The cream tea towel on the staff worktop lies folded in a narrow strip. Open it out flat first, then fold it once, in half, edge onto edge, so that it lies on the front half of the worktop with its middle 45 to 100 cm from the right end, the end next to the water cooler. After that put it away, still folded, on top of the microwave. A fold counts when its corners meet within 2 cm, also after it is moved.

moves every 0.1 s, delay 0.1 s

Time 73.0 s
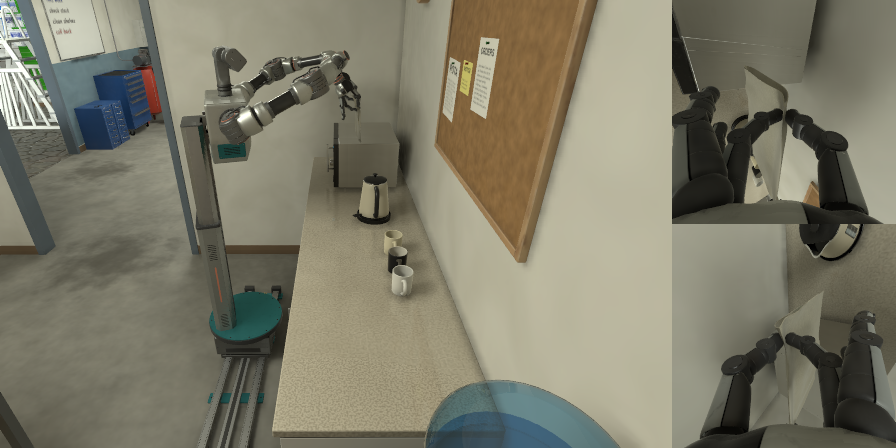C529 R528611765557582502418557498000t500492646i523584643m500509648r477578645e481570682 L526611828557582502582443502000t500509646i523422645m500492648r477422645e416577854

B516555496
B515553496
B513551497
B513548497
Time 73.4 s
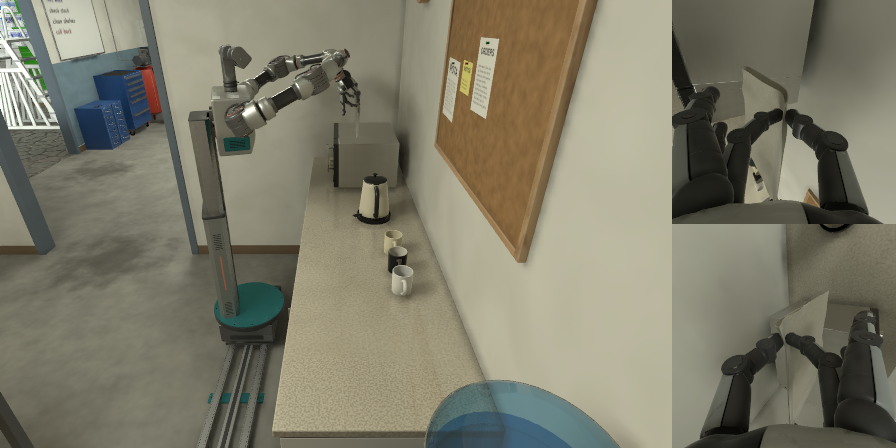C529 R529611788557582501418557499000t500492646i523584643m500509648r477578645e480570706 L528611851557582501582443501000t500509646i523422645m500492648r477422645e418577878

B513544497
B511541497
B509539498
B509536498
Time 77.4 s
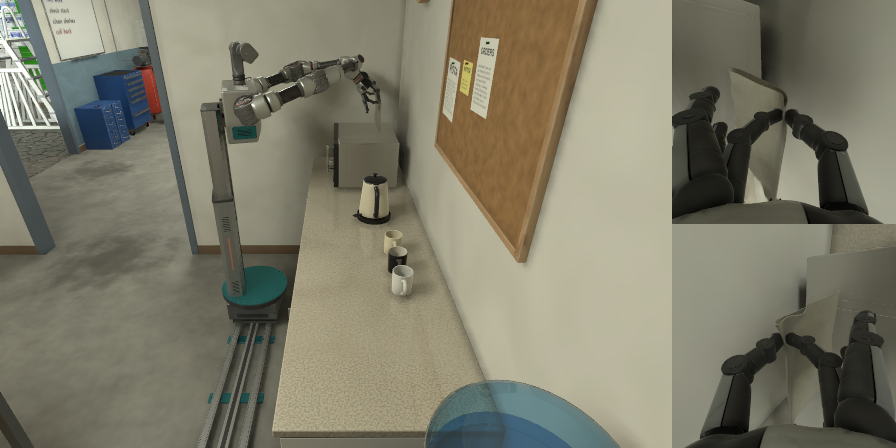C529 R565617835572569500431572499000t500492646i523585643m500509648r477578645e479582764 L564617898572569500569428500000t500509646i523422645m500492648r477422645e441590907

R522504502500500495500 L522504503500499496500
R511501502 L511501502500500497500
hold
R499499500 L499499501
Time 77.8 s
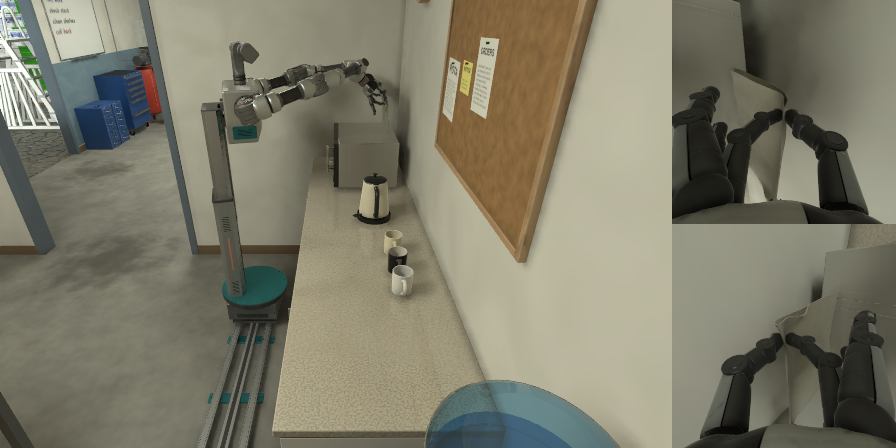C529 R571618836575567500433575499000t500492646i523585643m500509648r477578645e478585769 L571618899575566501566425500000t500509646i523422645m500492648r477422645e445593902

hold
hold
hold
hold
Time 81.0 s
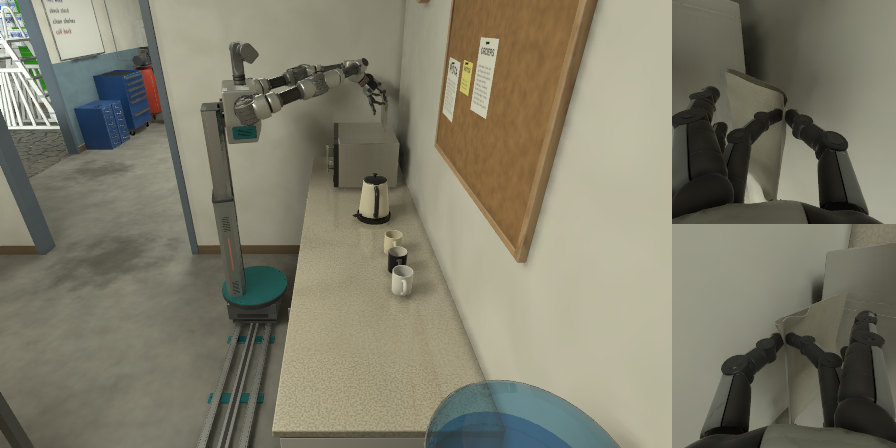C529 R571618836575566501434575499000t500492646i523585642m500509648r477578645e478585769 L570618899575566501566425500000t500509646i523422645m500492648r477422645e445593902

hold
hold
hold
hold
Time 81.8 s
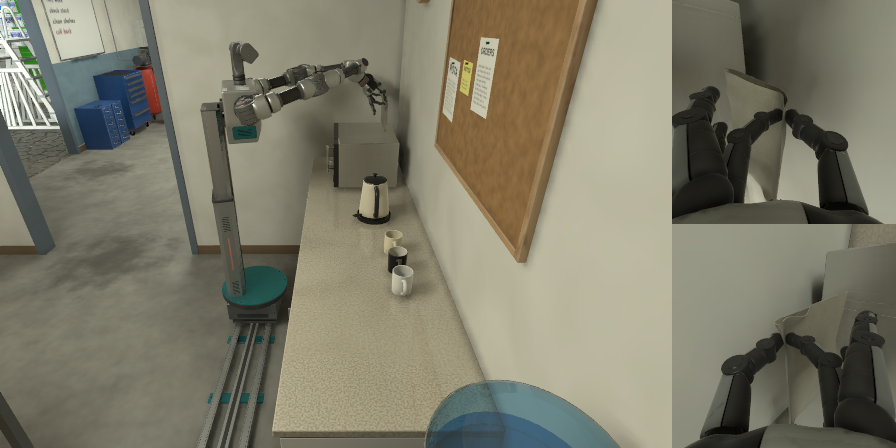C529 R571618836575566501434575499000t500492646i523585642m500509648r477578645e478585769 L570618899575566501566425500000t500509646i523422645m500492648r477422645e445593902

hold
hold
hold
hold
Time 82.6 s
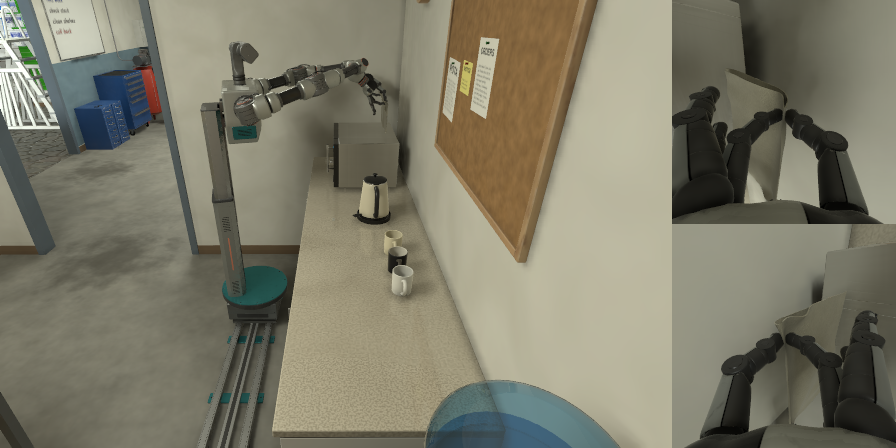C529 R571618836575566501434575499000t500492646i523585642m500509648r477578645e478585769 L570618899575566501566425500000t500509646i523422645m500492648r477422645e445593902

R498508500 L498508500
R495517500 L495517500
R491521500500500501500 L491521500500500502500
R486521500500500503500 L486521500500500504500
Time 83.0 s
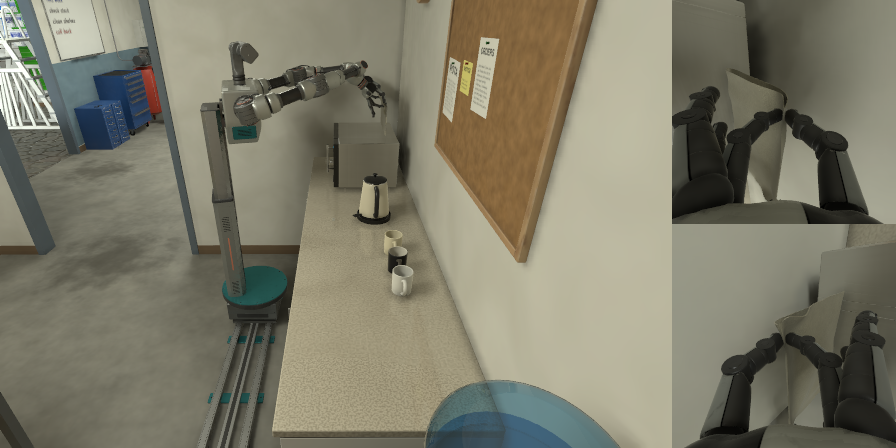C529 R570623836575566500434575499000t500492646i523586642m500509648r477578645e479586767 L569623899575566501566425500000t500509646i523422645m500492648r477422645e443594904

R479519500500500507500 L479520500500500507500
R473517499500500510500 L473517500500500509500
R470518499500500511500 L469518500500500511500
R469521500500500513500 L469521500499500513500
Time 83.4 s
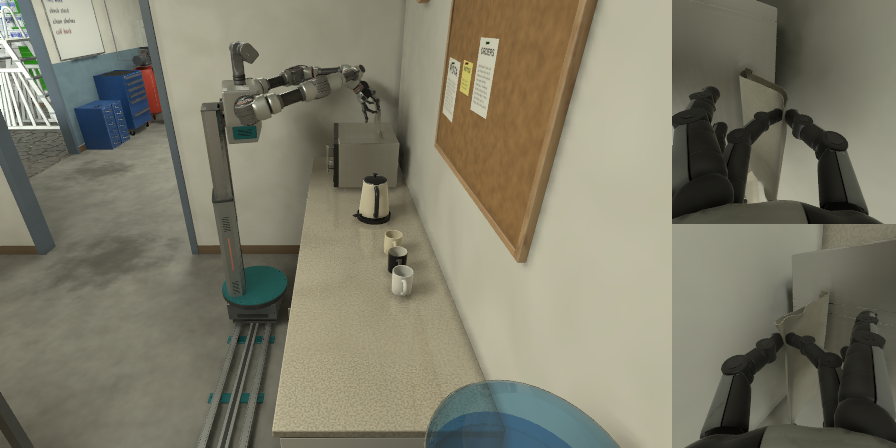C529 R560631836567574501426567499000t500492646i523586642m500509648r477578645e482587762 L559631899568574501574432501000t500509646i523422645m500492648r477422645e439594911

R471523500500500515500 L471523500499500515500
R473525500500500515500 L473524500500500516500
R477524500500500515500 L476524500500501515500e501499500
R480523499500500515500 L479523500500500515500
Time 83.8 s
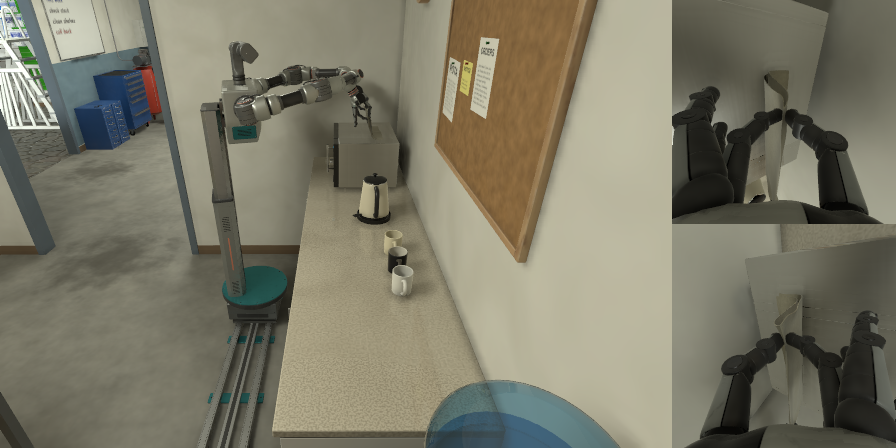C529 R547642836551586501414551499000t500492646i523586642m500509648r477578645e484590759 L546642899551586501586449501000t500509646i523422645m500492648r477422645e436594915

R481522500500500514500 L481521499500500514500
R482521500500500513500 L482520499500500513500
R483520500500500512500 L483519500500500513500
R484519500500500512500 L483519501500500513500
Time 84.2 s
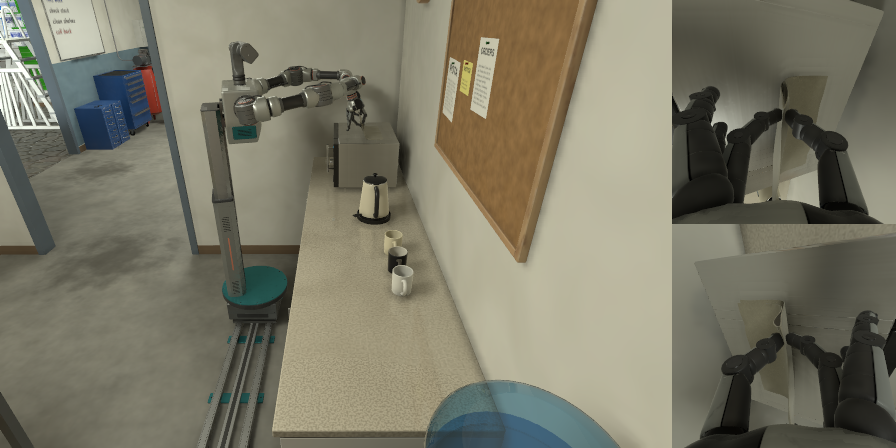C529 R538651836533595501405533499000t500492646i523586642m500509648r477578645e485596760 L538651898533594501594467501000t500509646i523422645m500492648r477422645e437595914

R485518500500500511500 L484519500500500512500
R485518499500500511500 L485518499500500511500
R486517500500500510500 L486517500500500510500
R486516500500500510500 L487516500500500510500
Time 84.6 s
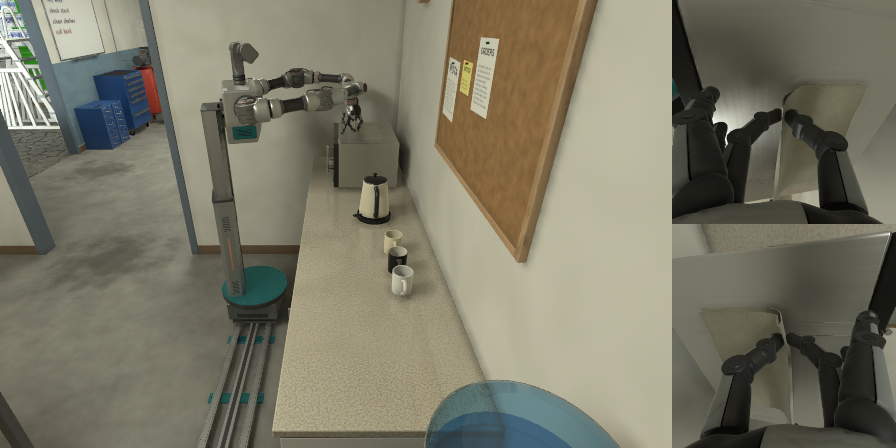C529 R531659836516599501401516499000t500492646i523586642m500509648r477578645e485602760 L530659898516599501599484501000t500509646i523422645m500492648r477422645e439598912

R486515500500500509500 L487515500500500509500
R487514500500499508500 L487514500500500508500
R488512500500499507500 L487512500500500507500
R489510500499500505500 L489510500500500505500
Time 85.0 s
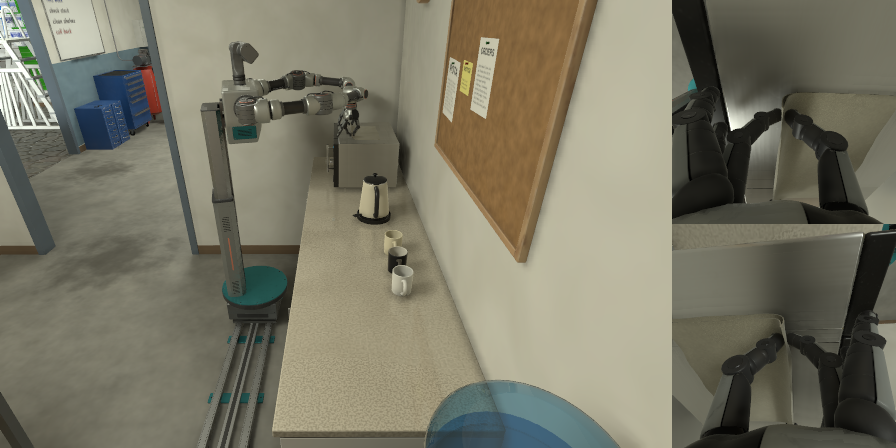C529 R525666836504600501400504499000t500492646i523586642m500509648r477578645e485607761 L524666898504600500600496501000t500509646i523422645m500492648r477422645e440601911

R493505500500500503500 L493506500500500503500
R497501500500500501500
Lt500471482
hold
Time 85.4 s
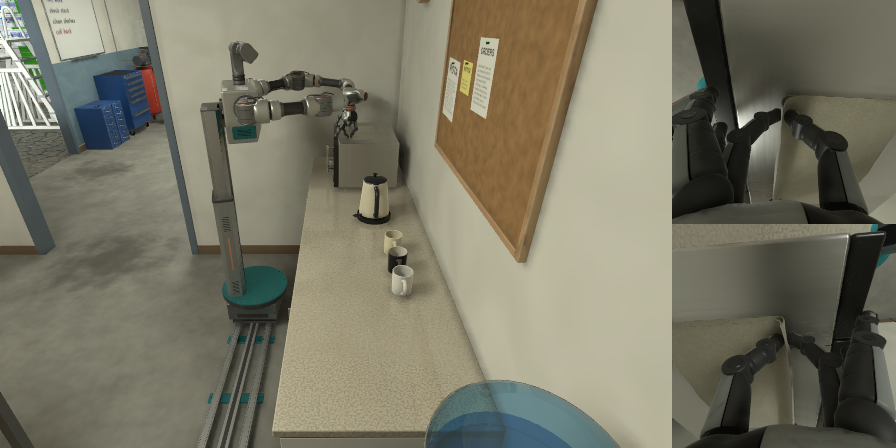C529 R522667835500600500400500499000t500492646i523586642m500509648r477578645e485609761 L522667898500600500600500501000t500509646i523422645m500492648r477422645e440602911

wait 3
R501500500i500503498 L501500501
R501498500t500523486i500504497m500465476r500504498 L501498501t500478487i500496498m500535476r500496498
R500498500t500499496i500508494m500492493r500512494 L500498500t500501496i500486492m500508492r500486492
R498499500t500477499i500514489m500520498r500521488 L499500500t500524500i500482490m500479499r500486492
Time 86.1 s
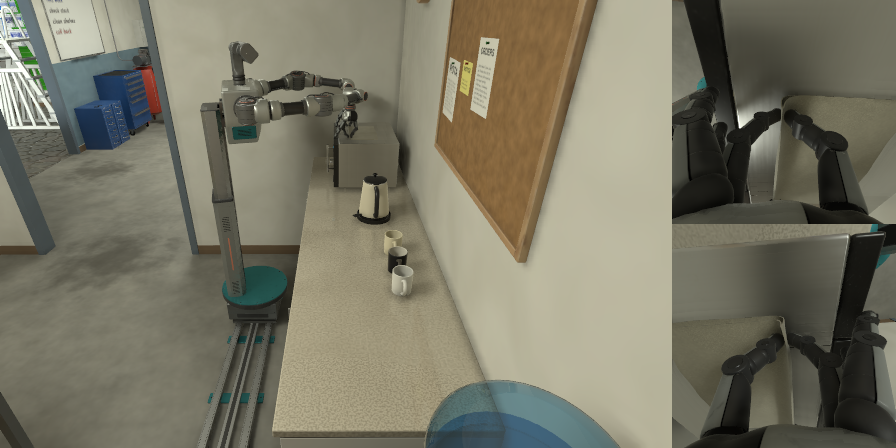C529 R523667835500600500400500499000t500492646i523587642m500509648r477578645e485608761 L522667898500600500600500501000t500509646i523422645m500492648r477422645e440601911

R497499500t500470499i500513490m500529499r500515491 L497500500t500527500i500481488m500471499r500483489
R497499500t500471500m500530501r500512491 L496500500t500529501i500487490m500469501r500486489
R497500500t500483500m500516501r500505496 L497499500t500516500m500484500r500490492
R497499500t500493500m500505500r500504497 L497499500m500495500
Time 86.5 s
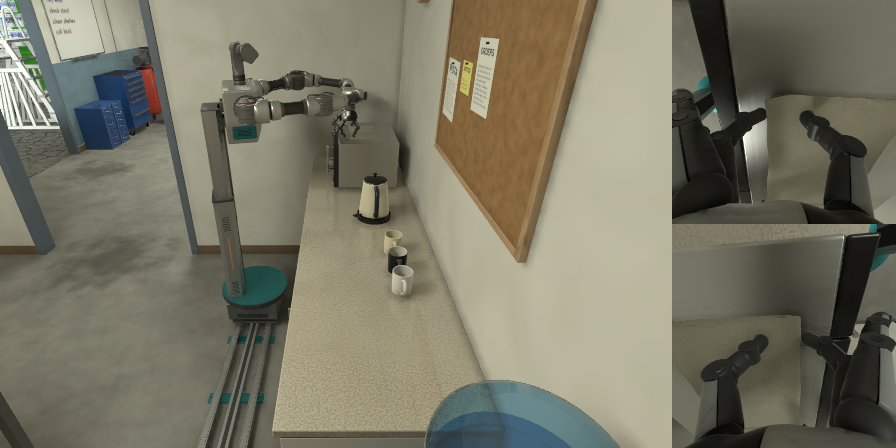C529 R522667835500600500400500499046t500468645i523595636m500532646r477596635e485608761 L521667898500600500600500501046t500532645i523400632m500468647r477403634e439601912

R497494500i500504497r500504496 L498494500t500502500i500496496
R498487500r500503497 L498487500i500496496
R497480500i500504497r500504496 L497480500500500499500
R496475500500500498500i500504496r500504496 L495474500500500498500
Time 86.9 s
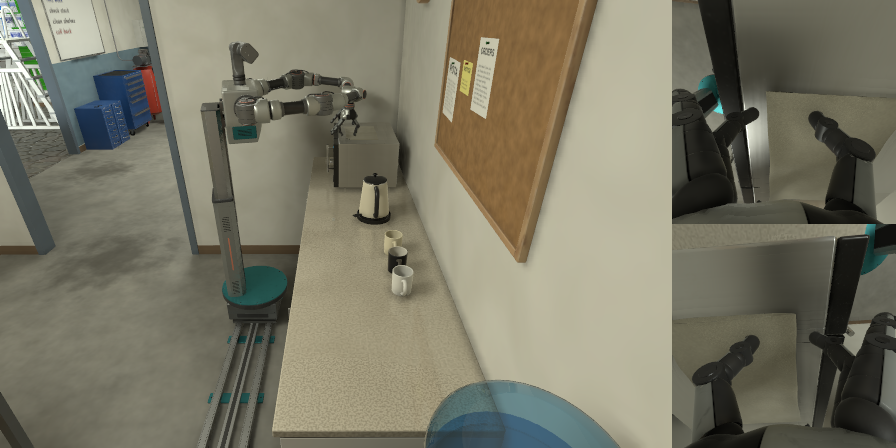C529 R520663835500600500400500499058t500461645i523598633m500537646r477599633e486605760 L520663898500600500600500501058t500539645i523402633m500463647r477398629e438598914

R493469500500500495500i500504496 L492469500500500496500
R490465500500500493500 L490464500500500493500i500496496
R488463500500500491500 L488463500499500491500
R488465500500500490500 L488465500499500490500
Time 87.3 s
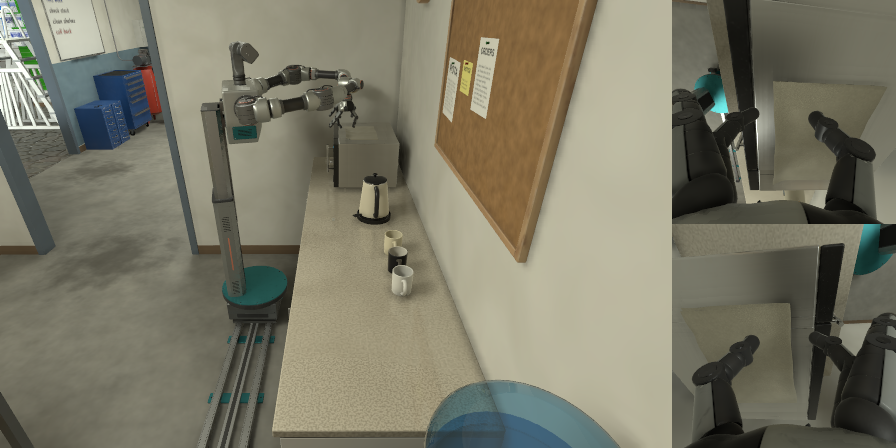C529 R517649835509600500400509499058t500461645i523599633m500537646r477599633e486596756 L517649898509600501600491501058t500539645i523402633m500463647r477398629e430590920

R490473500500500492500 L490473500500500492500e479484514
R493481500500500494500 L494481500500500494500i500496496
R498491500 L498491500
R501498500
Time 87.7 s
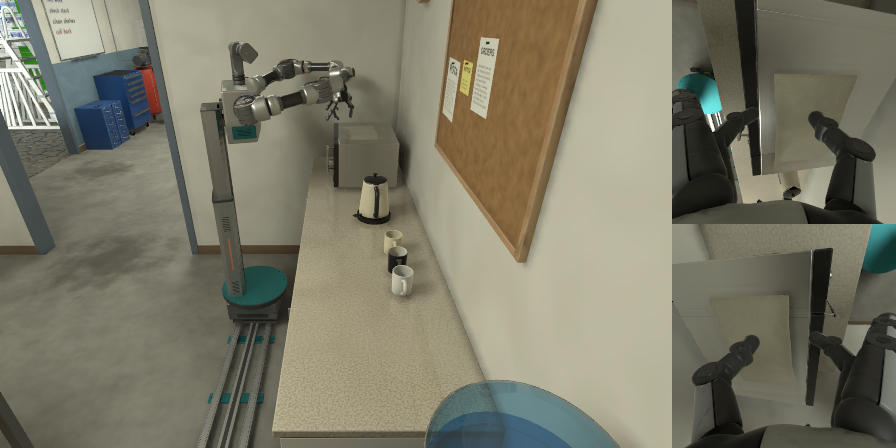C529 R513638835520598501402520499058t500461645i523599633m500537646r477599633e485589754 L513638898520598500598480501058t500539645i523402633m500463647r477398629e423586925

hold
Li500496496
hold
hold
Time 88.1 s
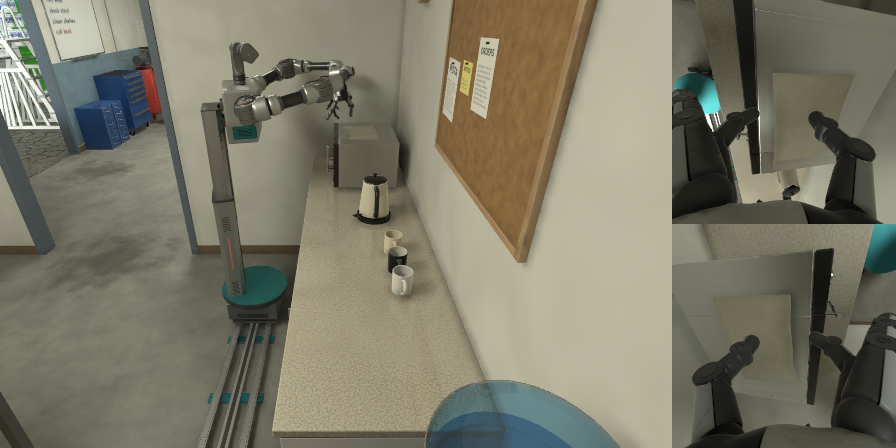C529 R514638835520598501402520499058t500461645i523599633m500537646r477599633e485589754 L513638898520598500598480501058t500539645i523402633m500463647r477398629e423586925

hold
Li500496496
hold
hold
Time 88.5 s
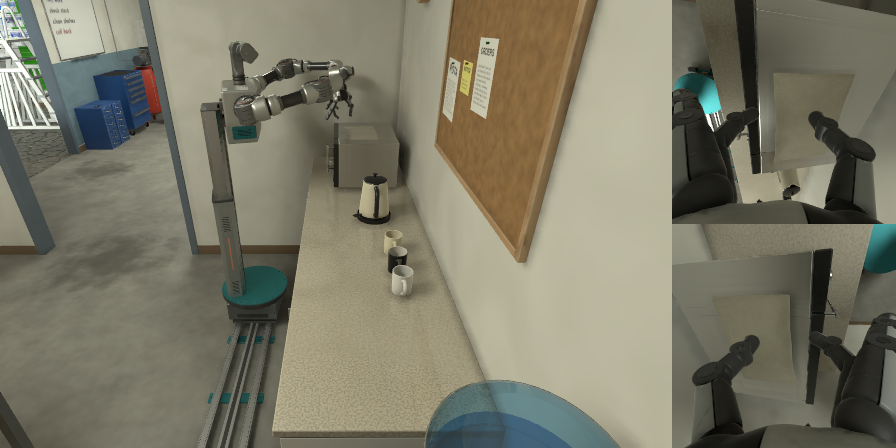C529 R513638835520598501402520499058t500461645i523599633m500537646r477599633e485589754 L513638898520598500598480501058t500539645i523403634m500463647r477398629e423586925

hold
Li500496497
hold
hold
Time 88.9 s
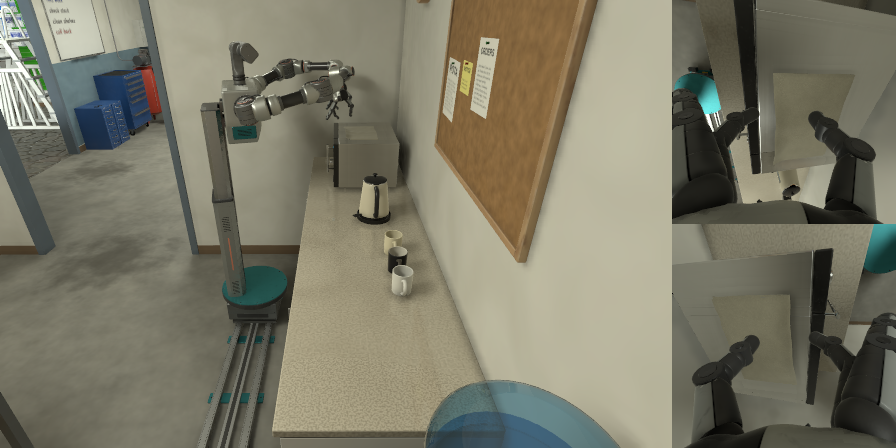C529 R514638835520598501402520499058t500461645i523599633m500537646r477599633e485589754 L513638898520598500598480501058t500539645i523402633m500463647r477398629e423586925

Li500496496
hold
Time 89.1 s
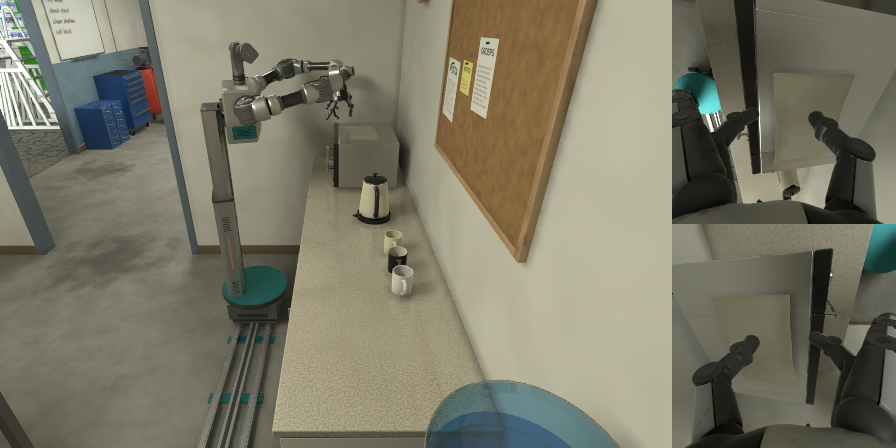C529 R514638835520598501402520499058t500461645i523599633m500537646r477599633e485589754 L513638898520598500598480501058t500539645i523400632m500463647r477398629e423586925

Li500496497
Li500497498
Li500497497
hold
Li500498498
done
